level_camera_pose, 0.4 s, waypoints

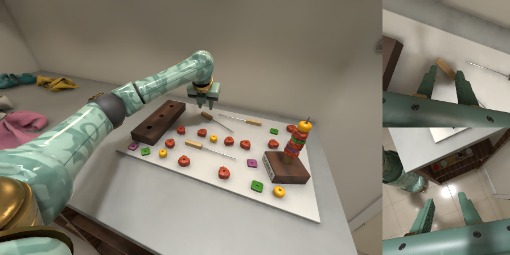R 517 156 46, -36 91 23, 55 0 84, 44. L 58 327 590, 15 89 44, 95 -1 -30, 34. Base. Head 38 37. Camera 404, 0 60 80, 100 0 0
R629539261464591523555500584044 L515582397515589544595499470034 B500500500 E500500

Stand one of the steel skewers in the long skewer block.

L514582397497594535599498513034
